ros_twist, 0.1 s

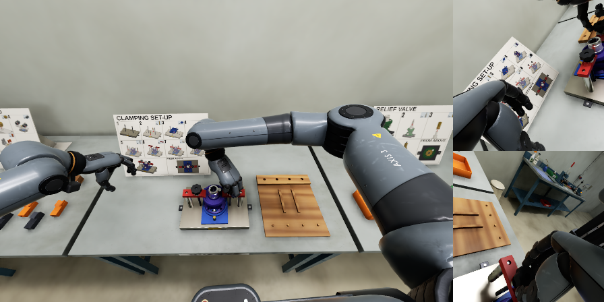R 442 -40 166, 1 -1 -100, -85 -53 0, 29, tips 16 23 123, 25 68 124, 6 68 124, -14 42 57. L 459 320 223, 0 0 -100, -85 53 0, 57, tips 17 -10 124, 27 -84 125, 6 -84 125, -13 -40 67. Base. Head -4 47. Camera 129 -5 687, 68 -4 -73, -6 -100 0

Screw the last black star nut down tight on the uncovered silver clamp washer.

right_twist: {linear: {x: -0.001, y: -0.005, z: -0.008}, angular: {x: -0.01, y: 0.00, z: -0.04}}
right_gripper: {position: 0.015}
right_thumb: {thumb_x: 0.000, thumb_y: 0.000, thumb_z: 0.000}
right_index: {index_x: 0.000, index_y: 0.000, index_z: 0.000}
right_middle: {middle_x: 0.000, middle_y: 0.000, middle_z: 0.000}
right_ring: {ring_x: 0.000, ring_y: 0.000, ring_z: 0.000}
left_twist: {linear: {x: 0.000, y: 0.000, z: 0.000}, angular: {x: 0.00, y: 0.00, z: 0.00}}
left_gripper: {position: 0.057}
left_thumb: {thumb_x: 0.000, thumb_y: 0.000, thumb_z: 0.000}
left_index: {index_x: 0.000, index_y: 0.000, index_z: 0.000}
left_middle: {middle_x: 0.000, middle_y: 0.000, middle_z: 0.000}
left_ring: {ring_x: 0.000, ring_y: 0.000, ring_z: 0.000}
cmd_vel: {linear: {x: 0.000, y: 0.000}, angular: {z: 0.00}}
head: {pan: 0.00, tilt: 0.00}
